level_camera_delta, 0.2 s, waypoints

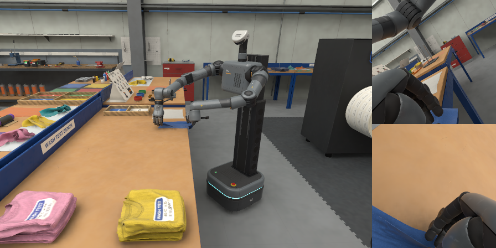R -179 574 1567, 5 96 26, -17 27 -95, 10, tips 18 33 124, 25 60 124, 6 60 124, -14 59 121. L 51 571 1573, 0 86 51, 24 50 -83, 11, tips 18 -33 124, 25 -61 125, 6 -60 125, -14 -59 121. Base. Camera 606, 0 35 94, 100 -1 0

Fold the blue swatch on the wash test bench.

R499492497494501501507t499496500i501505500m500505500r499506500 L504495494500500500509t499506500i501494500m500493500r499493500 B500500500
